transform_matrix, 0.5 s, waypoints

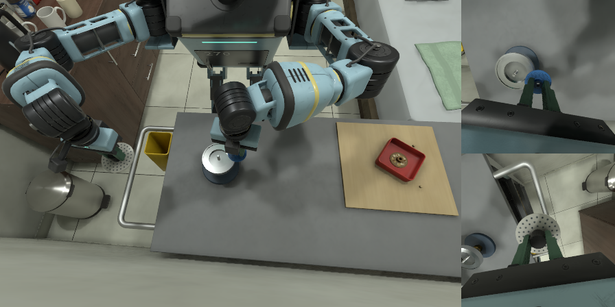R 547 -296 162, 0 0 -100, -12 -99 0, 29. L 515 37 145, 0 1 -100, 20 98 1, 17. Base. Camera 762 59 709, -39 -6 -92, -5 100 -5
right matrix: 0.993 -0.122 -0.002 0.547 -0.122 -0.993 -0.002 -0.296 -0.002 0.002 -1.000 0.162; gripper: 0.029
left matrix: -0.980 0.200 -0.003 0.515 0.200 0.980 0.006 0.037 0.004 0.006 -1.000 0.145; gripper: 0.017
base: 0.000 0.000 0.000

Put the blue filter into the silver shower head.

right matrix: 0.993 -0.122 -0.003 0.547 -0.122 -0.993 -0.001 -0.296 -0.002 0.002 -1.000 0.161; gripper: 0.000
left matrix: -0.979 0.204 -0.002 0.513 0.204 0.979 0.003 -0.020 0.002 0.003 -1.000 0.131; gripper: 0.012
